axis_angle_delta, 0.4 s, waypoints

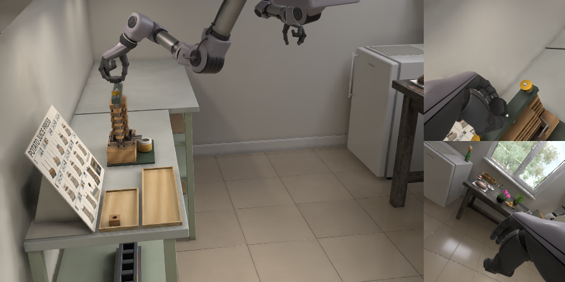R 539 -491 330, 0 0 -100, -60 -80 0, 39, tips 14 20 124, 23 74 125, 5 73 126, -11 40 66, -27 38 59. L 566 425 313, 2 1 -100, -71 -71 -2, 36, tips 15 -22 124, 23 -73 125, 5 -73 125, -12 -43 56, -28 -40 51. Base. Camera -1038 1212 757, 74 -56 -37, -61 -79 -2

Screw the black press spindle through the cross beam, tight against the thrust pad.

right position: 0.0 0.0 0.0; gripper: 4.0; thumb: 0.0 0.0 0.0; index: 0.0 0.0 0.0; middle: 0.0 0.0 0.0; ring: 0.0 0.0 0.0; little: 0.0 0.0 0.0
left position: 0.0 0.0 -0.8; rotation: 0.42 -0.89 -0.16 0.1; gripper: 2.1; thumb: 0.3 -3.0 -1.0; index: -0.1 1.7 -0.4; middle: 0.0 1.6 -0.5; ring: 0.0 0.0 0.0; little: 0.0 0.0 0.0
base: 0.0 0.0 0.0
